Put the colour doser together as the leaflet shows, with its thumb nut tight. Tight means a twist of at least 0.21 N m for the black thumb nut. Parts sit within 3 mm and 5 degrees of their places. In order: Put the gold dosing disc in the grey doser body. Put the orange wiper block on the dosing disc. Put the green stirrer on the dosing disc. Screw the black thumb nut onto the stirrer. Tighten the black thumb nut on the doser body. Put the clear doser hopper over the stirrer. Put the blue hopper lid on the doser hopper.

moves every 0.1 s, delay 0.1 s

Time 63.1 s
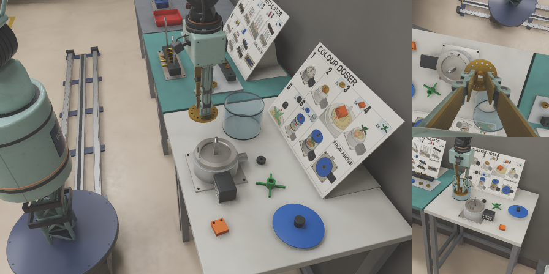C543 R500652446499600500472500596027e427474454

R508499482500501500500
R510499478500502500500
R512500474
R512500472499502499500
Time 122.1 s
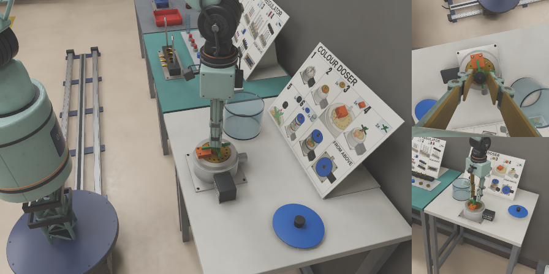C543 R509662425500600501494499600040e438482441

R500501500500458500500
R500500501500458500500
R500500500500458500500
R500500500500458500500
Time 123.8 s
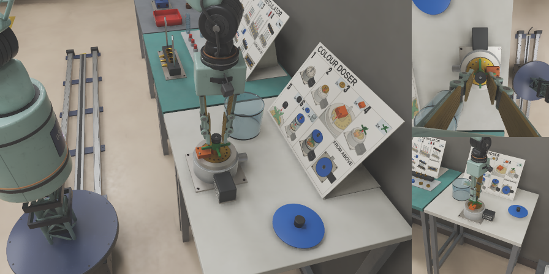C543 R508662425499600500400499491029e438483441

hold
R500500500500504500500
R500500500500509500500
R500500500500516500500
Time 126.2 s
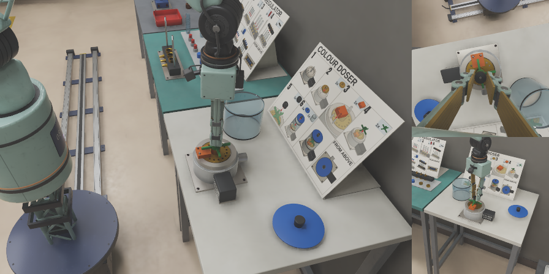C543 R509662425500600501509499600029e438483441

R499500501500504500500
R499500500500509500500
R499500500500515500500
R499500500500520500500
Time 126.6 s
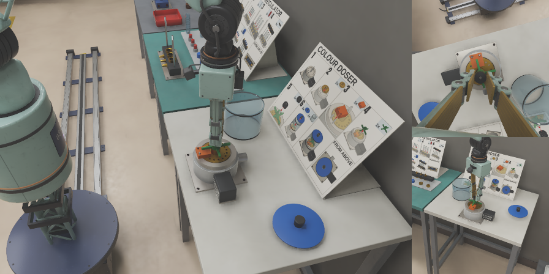C543 R509662425500600501522499598029e438483441

R499500501500525500500
R499500501500530500500
R499500501500533500500
R499500501500534500500
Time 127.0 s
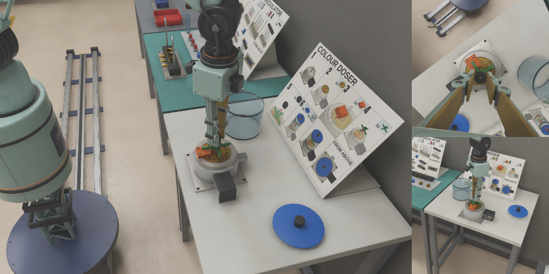C543 R509662424501600500559499580029e438482441

R499500501501534501500
R499500501501534501500
R499500501501534500500
R499500501500533500500
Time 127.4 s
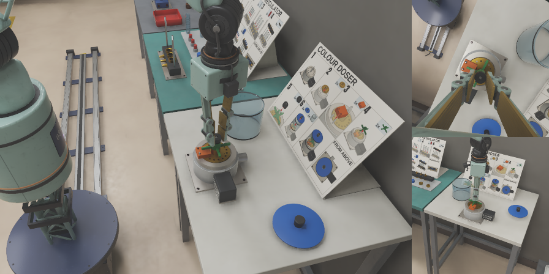C543 R509662424500600501591499542029e438483441

R500500501500530500500
R500500501500525500500
R500500501500519500500
R500500501501513500500
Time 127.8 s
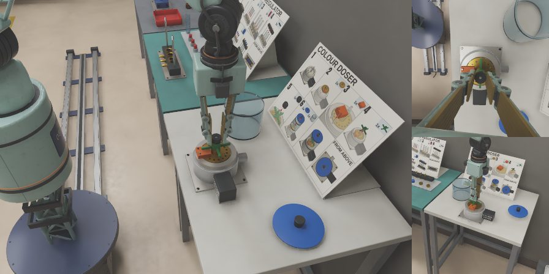C543 R508662424501600500600499506029e438483441

R500500501501507500500
hold
hold
R500500501500505500500
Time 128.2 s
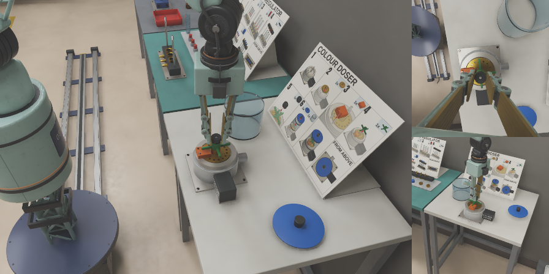C543 R508662424501600500600499500029e438483441

R500500501500510500500
R500500501500515500500
R500500501500520500500
R500500501500527500500
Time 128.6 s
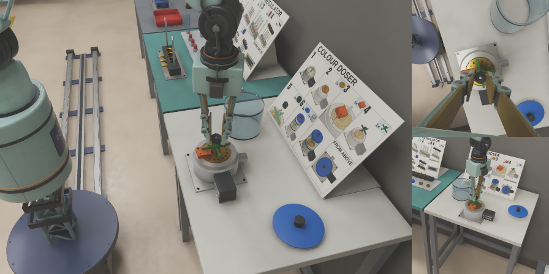C543 R508662424501600500598499479029e438483441

R500500501500531500500
R500500501500533500500
R500501501500534500500
R500501501500534500500
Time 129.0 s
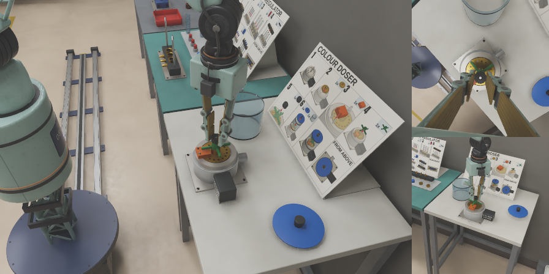C543 R508662424500600500577499437029e439483441

R500501501500534500500
R500501501500534500500
R500501500500533499500
R500501500500529499500
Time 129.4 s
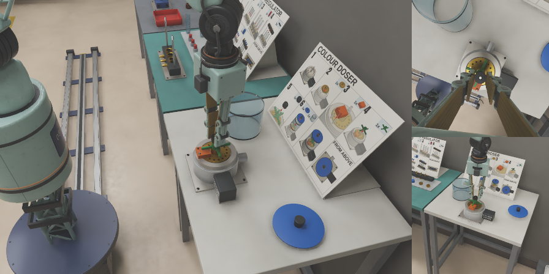C543 R508662424500600499538499408029e438483441

R500501501500524500500
R500501501500518500500
R500501501500513500500
R500501500500507500500
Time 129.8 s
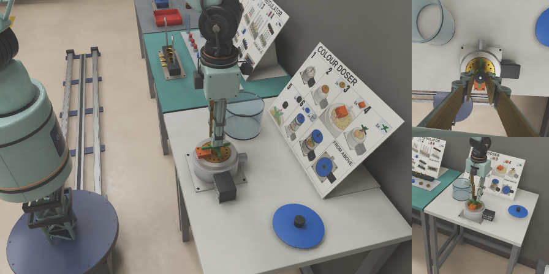C543 R507662424501600499511499401029e438483441

hold
R500501500500500500500
hold
R500501501500500500515
R500501501500500500511
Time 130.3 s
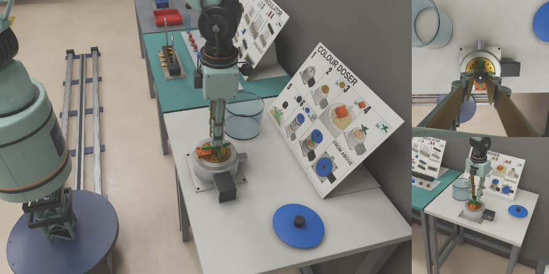C543 R508662424500600499508499400029e438483441

hold
hold
R501499499500498500500
R501499499500489500500
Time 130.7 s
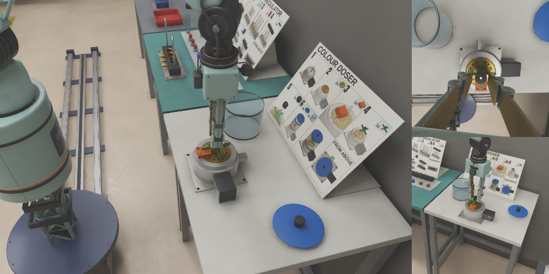C543 R507662425500600499508499400040e439483441

R500500500500478500500
R499500500500468500500
R500500500500462500500
R500500500500458500500
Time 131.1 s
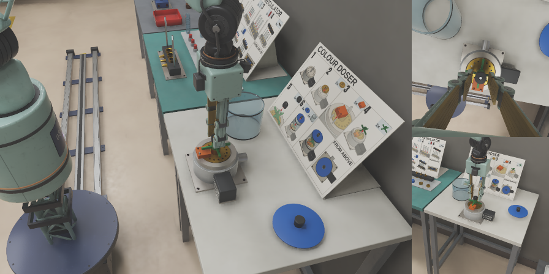C543 R508662424501600499542499409040e438483441

R500500500500458500500
R500500500500458500500
R500500500500458500500
R500500500500458500500
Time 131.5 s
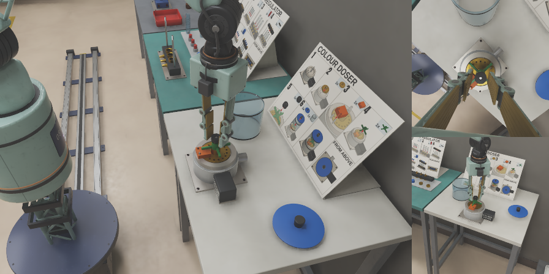C543 R508662424501600500587499451040e438483441

R500500500500458500500
R500499500500459500500
R500500500500458500500
R500500500500458500500
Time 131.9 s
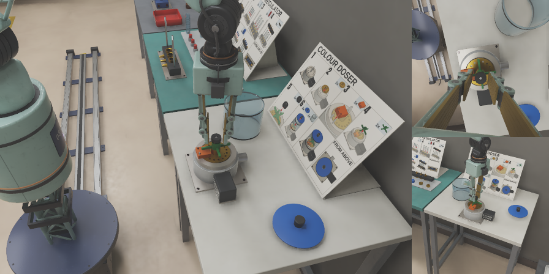C543 R508662424501600500600499509040e438483441

R500500500500458500500
R500500500500459500500
R500500500500458500500
R501500500500458500500
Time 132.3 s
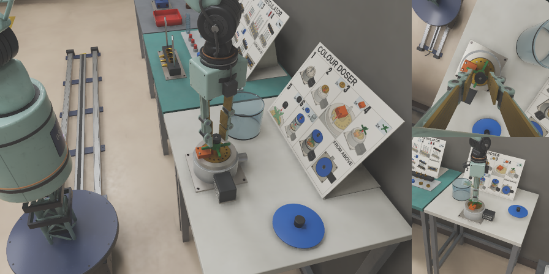C543 R508662424501600501576499565040e438483441

R501500500500458500500
R500499500500458500500
R499500500500459500500
R499500500500459500500
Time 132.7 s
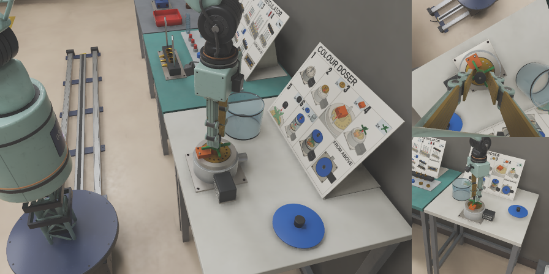C543 R509662425500600501524499597040e438483441

R500500500500458500500
R500500500499458500500
R500500500499458500500
R500500500500458500500
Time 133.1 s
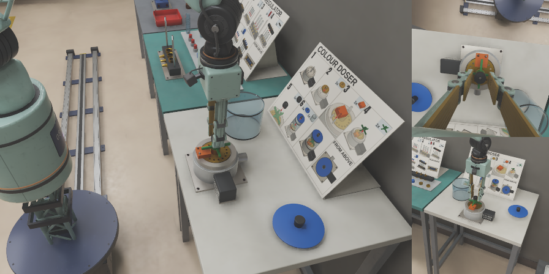C543 R508662425500600500465500594040e438483441

R500500500500458500500
R500500500500458500500
R500500500500458500500
R500500500500458500500
